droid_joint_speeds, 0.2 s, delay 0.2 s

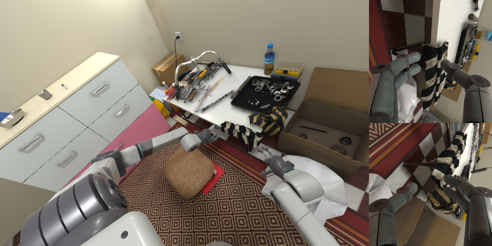R joints 51 1 -66 71 20 -25 0, 643 210 394, 40 71 -58, 28 50 82, 44, tips 0 -31 145, 12 30 147, -12 30 147. L joints 16 59 -17 82 -142 4 22, 645 499 384, 82 0 -58, 58 1 82, 33, tips 0 26 145, 12 -25 146, -12 -25 146. Torso joints 22. Camera 319 70 1123, 26 65 -71, 66 -66 -36

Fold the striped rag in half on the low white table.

[0.12, -0.22, -0.03, -0.37, 0.09, 0.12, -0.05, 0.65, 0.000, 0.000, 0.000, 0.000, 0.000, 0.000, 0.000, 0.000, 0.000, 0.03, -0.23, 0.02, -0.24, -0.14, -0.39, -0.09, 0.63, 0.000, 0.000, 0.000, 0.000, 0.000, 0.000, 0.000, 0.000, 0.000, 0.000]
